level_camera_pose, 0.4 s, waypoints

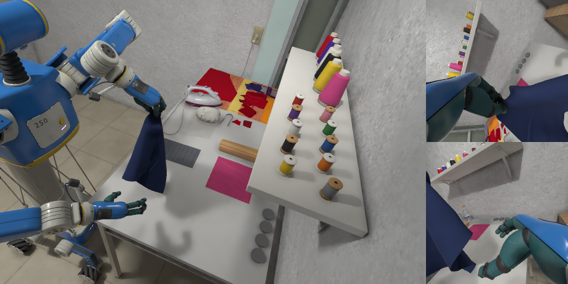R -162 723 454, 28 54 80, 96 -7 -29, 80, tips 15 0 125, 21 94 126, 4 94 125. L -111 484 632, 19 89 41, -95 7 29, 0, tips 17 -37 126, 22 -52 126, 4 -49 125. Base. Camera 917, 11 68 73, 99 -16 0
R460681364528554580596493471080t500500500i500500500m500500500 L472621408519589541405507529000t500500500i500500500m500500500 B500500500

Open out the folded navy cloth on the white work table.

R458679364528547584596493472080t500499500i500501500 L471605410517592535404507528000t500478492i498514494m500505497
